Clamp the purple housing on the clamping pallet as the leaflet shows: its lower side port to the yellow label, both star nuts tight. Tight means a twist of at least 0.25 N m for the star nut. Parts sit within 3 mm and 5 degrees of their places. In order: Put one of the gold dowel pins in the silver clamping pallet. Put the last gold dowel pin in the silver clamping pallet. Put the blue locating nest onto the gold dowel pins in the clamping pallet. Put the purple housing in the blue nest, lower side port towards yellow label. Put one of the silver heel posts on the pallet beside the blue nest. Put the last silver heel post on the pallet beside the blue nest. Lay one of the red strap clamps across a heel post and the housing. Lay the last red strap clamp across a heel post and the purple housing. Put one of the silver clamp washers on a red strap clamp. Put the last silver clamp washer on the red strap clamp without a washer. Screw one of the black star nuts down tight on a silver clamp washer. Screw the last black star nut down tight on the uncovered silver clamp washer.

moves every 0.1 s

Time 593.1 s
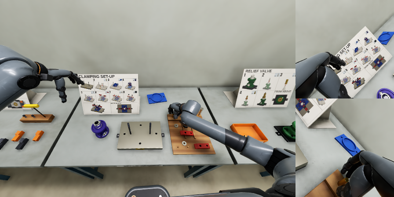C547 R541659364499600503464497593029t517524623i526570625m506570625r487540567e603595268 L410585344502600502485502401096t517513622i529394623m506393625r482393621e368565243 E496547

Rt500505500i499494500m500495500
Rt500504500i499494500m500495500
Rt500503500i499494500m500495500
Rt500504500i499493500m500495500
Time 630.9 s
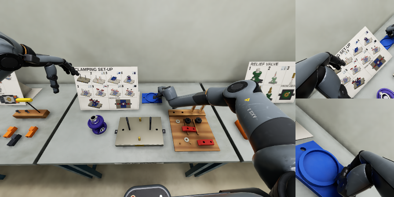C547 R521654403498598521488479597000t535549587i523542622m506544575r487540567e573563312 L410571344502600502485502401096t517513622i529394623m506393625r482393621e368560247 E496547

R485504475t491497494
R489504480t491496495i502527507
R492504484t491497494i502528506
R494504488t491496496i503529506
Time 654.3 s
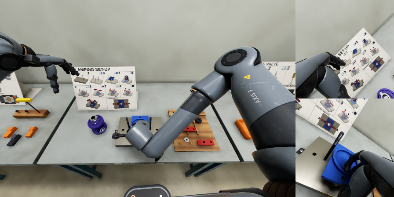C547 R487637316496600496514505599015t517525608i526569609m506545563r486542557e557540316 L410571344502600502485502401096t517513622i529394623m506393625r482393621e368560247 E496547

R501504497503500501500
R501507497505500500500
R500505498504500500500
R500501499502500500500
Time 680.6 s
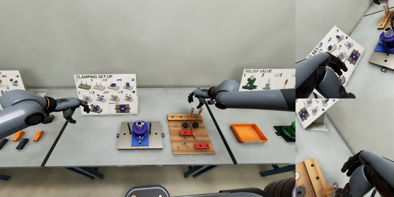C547 R571629365498600503449497586042t517518624i526576625m506576625r487540567e613532275 L411614328503600502453503412057t517490624i527416625m506416625r487460567e367548227 E496547

hold
L500501500
hold
hold
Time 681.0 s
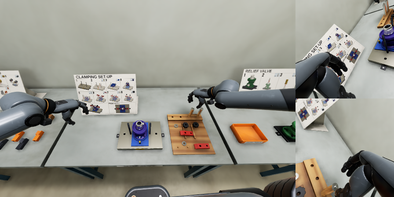C547 R570630365498600503449497586042t517518624i526576625m506576625r487540567e613532275 L409616328503600501453502412057t517490624i527416625m506416625r487460567e367549226 E496547

R501511499
R503523499
R502528499
R501527500
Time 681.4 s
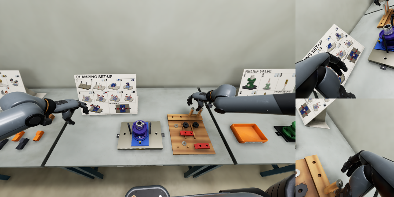C547 R571638365499600502449497586042t517518624i526576625m506576625r487540567e613537277 L409616328503600501453502412057t517490624i527416625m506416625r487460567e367549226 E496547

R501523499
R501517499 L500500500
R500509499
L500500500
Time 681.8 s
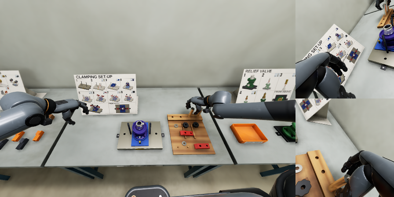C547 R571645364498600502449497586042t517518624i526576625m506576625r487540567e613543279 L410616328503600501453502412057t517490624i527416625m506416625r487460567e367549226 E496547

hold
L500500499
hold
hold
Rt500503500i500497500m500497500
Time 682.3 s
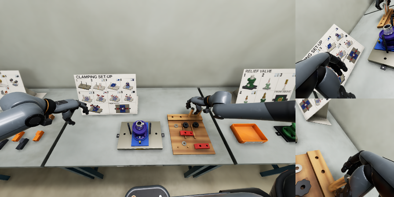C547 R571645364498600503449497586041t517518624i526576625m506576625r487540567e613543278 L410616328503600501453502412057t517490624i527416625m506416625r487460567e367549226 E496547

Rt500506500i500495500m500495500
Ri500495500m500495500
Rt500505500i500495500m500495500
Rt500504500i500495500m500495500
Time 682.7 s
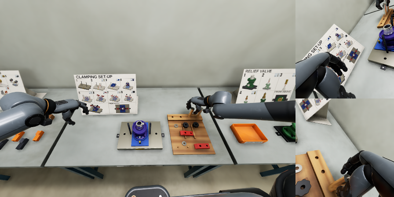C547 R571645364498600503449497586029t517524624i526569625m506570625r487540567e613543278 L410616328503600501453502412057t517490624i527416625m506416625r487460567e367549226 E496547

Rt500505500i500495500m500495500
Rt500505500i499495500m500495500
Rt500505500i499495500m500495500
Rt500505500i499495500m500495500
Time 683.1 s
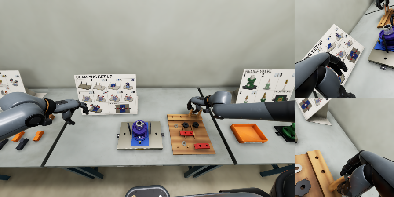C547 R571645364498600503449497586018t517529624i525563625m506563625r487540567e613543278 L410616328503600501453502412057t517490624i527416625m506416625r487460567e367549226 E496547

Rt500505500i499494500m500495500
Rt500500499i500499500m500497500
Rt501510497i500496498m500496498r500500498
Rt502519494i499492497m500493496r500500497
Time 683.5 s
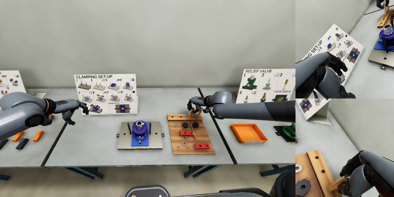C547 R571645364498600503449497586015t517530624i525561625m506561625r487540566e613543278 L410616328503600501453502412057t517490624i527416625m506416625r487460567e367549226 E496547

Rt503526491i499488496m500490495r500500497
Rt502524491r500500497
R499497500m500489495r500500497
R499493500t503523492i499487496r500500497
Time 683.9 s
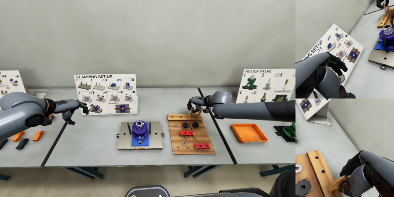C547 R571645364498600503449497586013t517532623i525562625m506561624r487540562e613543278 L409616328503600501453502412057t517490624i527416625m506416625r487460567e367549226 E496547

R500488500r500500497
R500485499
R499482499r500501497
R499480499
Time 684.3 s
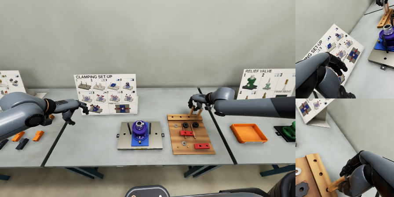C547 R571638364498600503449497586013t517532623i525561625m506561624r487541559e613538277 L409616328503600501453502412057t517490624i527416625m506416625r487460567e367549226 E496547

R500481499
R500483498r500501498
R500489499
hold
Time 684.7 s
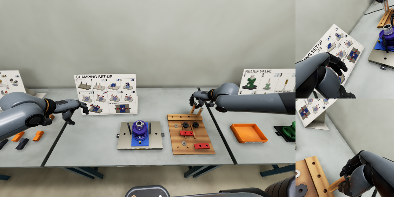C547 R571633364498600503449497586013t517532623i525561625m506561624r487542557e613534275 L410616328503600501453502412057t517490624i527416625m506416625r487460567e367549226 E496547

R499499500
hold
hold
hold
R499489499500499500500
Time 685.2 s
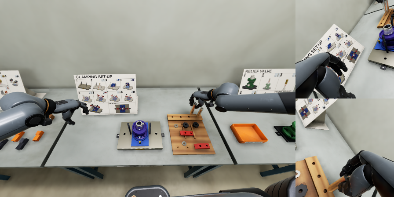C547 R571633364498600503449497586013t517532623i525561625m506561624r487542556e613534275 L409616328503600501453502412057t517490624i527416625m506416625r487460567e367549226 E496547

R496478498
R489468497
R482462494501499500500
R474458492
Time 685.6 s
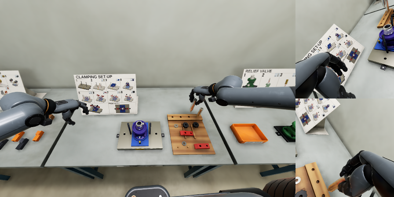C547 R567620363498600503447496585013t517532623i525561625m506561624r487542556e614529270 L409616328503600501453502412057t517490624i527416625m506416625r487460567e367549226 E496547

R468459490501498499500
R462461490501498499500
R459464490501498500500
R457467490501497500500
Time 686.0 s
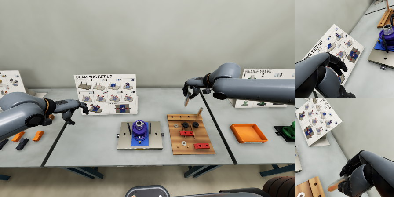C547 R551603359499600505445495583013t517532623i525561625m506561624r487542556e614526267 L409616328503600501453502412057t517490624i527416625m506416625r487460567e367549226 E496547

R455470488501496500500
R454473487502496500500
R453474487503496500500e490490515
R452478485502496500500e488489518
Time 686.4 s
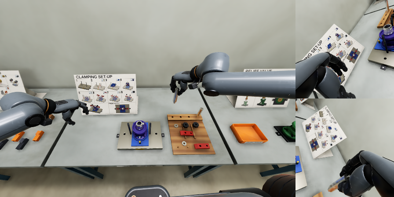C547 R530591353499600508440493580013t517532623i525561625m506561624r487542556e611523272 L409616328503600501453502412057t517490624i527416625m506416625r487460567e367549226 E496547

R451481483502496500500e485490521
R449485482503495500500e483492524
R448488482503495501500e479493527
R449494482503495501500e475494529
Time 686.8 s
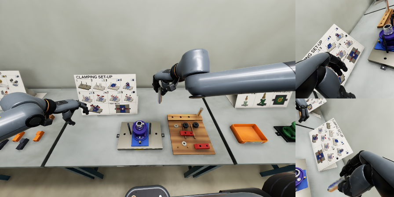C547 R508585346498599512435490575013t517532623i525561625m506561624r487542556e604519283 L410616328503600501453502412057t517490624i527416625m506416625r487460567e367549226 E496547

R449499482503495500500
R449504482503495500500
R450509483503496501500
R453517482503496501500e462509532
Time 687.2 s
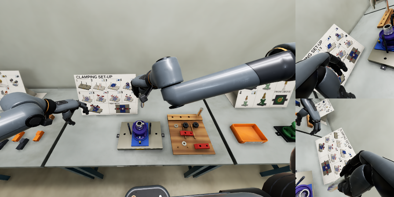C547 R485587339497599516430487570013t517532623i525561625m506561624r487542556e590520298 L410616328503600501453502412057t517490624i527416625m506416625r487460567e367549226 E496547

R457525481502496500500e461513530
R462531483502496501500e462521527
R466536485502496501500e465528524
R474543489502497501500e470535520 L501499500
